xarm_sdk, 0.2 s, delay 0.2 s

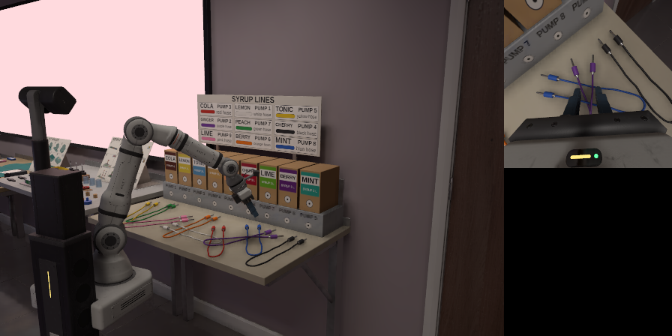R 466 -393 117, 33 -34 -88, -73 -69 0, 27. Base. Camera -1031 -1123 639, 88 43 -20, 44 -90 0
arm.set_servo_cartesian([465.9, -392.7, 117.2, -179.7, -28.5, -46.7])
arm.set_gripper_position(209)
base.move(0.0, 0.0, 0.0)

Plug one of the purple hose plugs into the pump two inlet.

arm.set_servo_cartesian([482.5, -442.7, 71.8, -180.1, -30.9, -50.0])
base.move(0.2, 0.0, 0.0)
